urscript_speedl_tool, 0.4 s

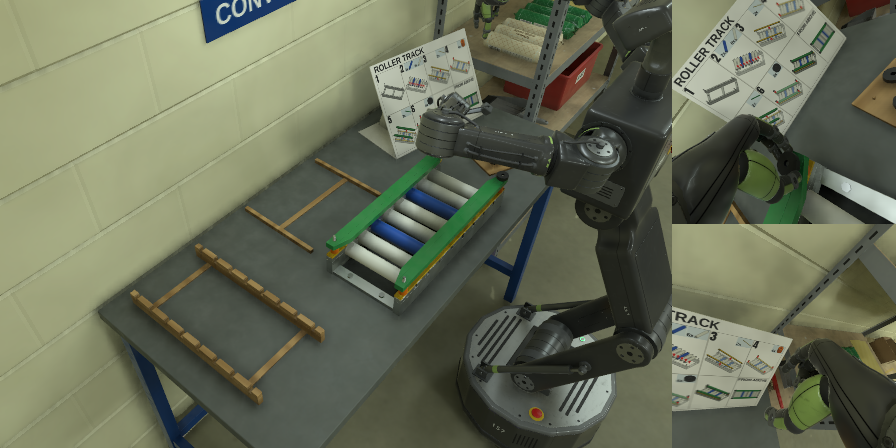R 439 803 1671, 0 100 0, -19 0 98, 34, tips 15 13 124, 15 81 126, 6 44 74, -10 40 66, -21 39 60. L 301 1029 1390, 0 100 -1, 19 -1 -98, 24, tips 19 -27 124, 23 -66 125, 5 -65 124, -10 -42 57, -22 -41 52. Base. Camera 1156, 0 70 72, 100 0 0

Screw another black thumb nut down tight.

speedl(in_tool([0.000, 0.000, 0.000, 0.00, 0.00, 0.00]), a=5) # right
rq_move(164) # right
set_thumb([0.000, 0.000, 0.000]) # right
set_index([0.000, 0.000, 0.000]) # right
set_middle([0.000, 0.000, 0.000]) # right
set_ring([0.000, 0.000, 0.000]) # right
set_little([0.000, 0.000, 0.000]) # right
speedl(in_tool([0.001, -0.001, -0.002, 0.02, 0.01, 0.76]), a=5) # left
rq_move(232) # left
set_thumb([-0.007, 0.001, 0.000]) # left
set_index([0.000, 0.000, 0.000]) # left
set_middle([0.000, 0.000, 0.000]) # left
set_ring([0.000, -0.002, -0.002]) # left
set_little([0.000, 0.000, 0.000]) # left
set_base([0.000, 0.000, 0.000])
